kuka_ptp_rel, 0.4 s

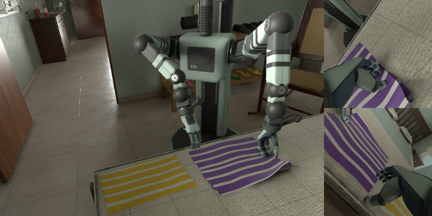R joints 110 -1 55 94 33 7 -38, 474 93 58, -7 -5 -100, 70 70 -8, 60, tips 12 3 104, 18 75 105, 3 75 105, -11 76 102. L joints 132 24 -15 111 3 -22 -164, 393 397 23, 37 38 -85, 60 60 53, 23, tips 13 -23 105, 18 -58 105, 3 -59 105, -10 -56 102. Torso joints 442. Camera 1214 375 636, -77 -44 -47, -47 88 -7

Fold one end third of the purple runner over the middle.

R: PTP_REL {A1 0.03, A2 0.03, A3 0.02, A4 0.10, A5 0.02, A6 0.06, A7 0.04}
R: GRIP(59.3)
L: PTP_REL {A1 -0.58, A2 0.32, A3 -0.23, A4 -1.96, A5 -0.24, A6 -1.32, A7 -0.41}
L: GRIP(23.5)
L: SET_index({index_x -0.2, index_y 2.7, index_z 0.6})
L: SET_middle({middle_x 0.5, middle_y 1.3, middle_z 0.2})
